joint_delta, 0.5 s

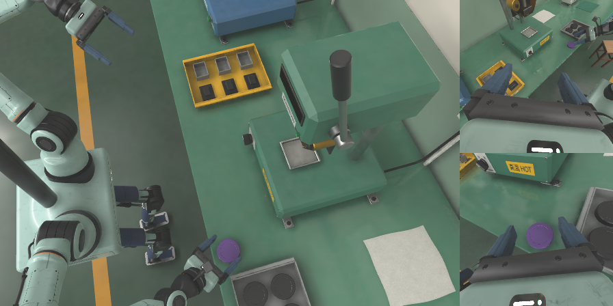R joints 103 28 80 125 52 19 53, 352 -302 67, 70 46 -55, 55 -84 0, 86. L joints -22 -42 -16 109 9 62 115, 220 242 391, 62 -56 -54, -75 -62 -22, 94. Torso joints 257. Camera 371 -463 1068, 7 42 -91, 96 -26 -4

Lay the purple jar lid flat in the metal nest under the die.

R412584433485484433462500
